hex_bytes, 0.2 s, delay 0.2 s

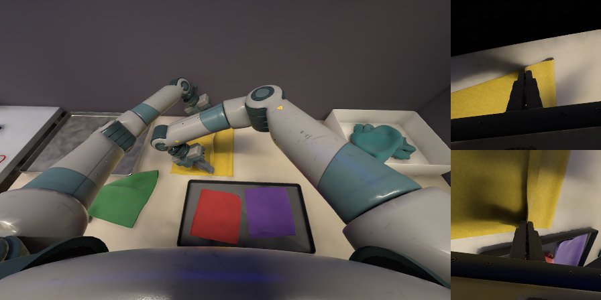R -65 637 329, 54 84 -2, 84 -54 -4, 3. L -55 637 615, 54 84 0, 84 -54 -6, 3. Base. Camera 663, 0 83 56, 100 0 0

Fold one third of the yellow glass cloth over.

8018257E888B7F87FBD068058277EB87180F80FD08800800800
